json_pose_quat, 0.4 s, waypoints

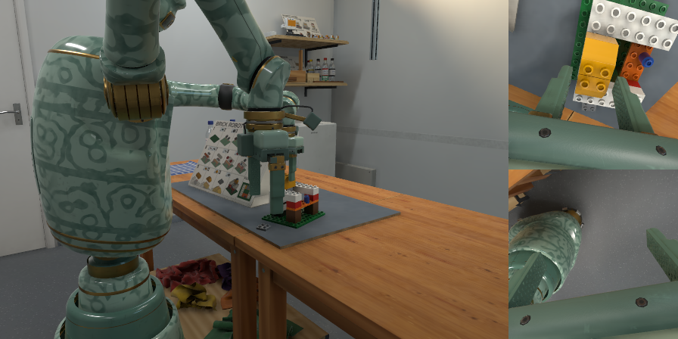R 294 -373 205, 0 0 -100, 0 -100 0, 110. L 502 61 137, 0 0 -100, 54 -84 0, 45. Base. Camera 91 -982 386, 28 94 -20, 96 -29 -1
{"right": {"position": [0.294, -0.373, 0.205], "rotation": [0.000, -1.000, 0.000, 0.001], "gripper": 0.110}, "left": {"position": [0.502, 0.061, 0.137], "rotation": [0.001, 0.959, 0.284, -0.003], "gripper": 0.045}, "base": [0.000, 0.000, 0.000]}

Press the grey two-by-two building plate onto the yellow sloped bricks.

{"left": {"position": [0.499, 0.059, 0.159], "rotation": [0.002, 0.959, 0.284, -0.003]}}
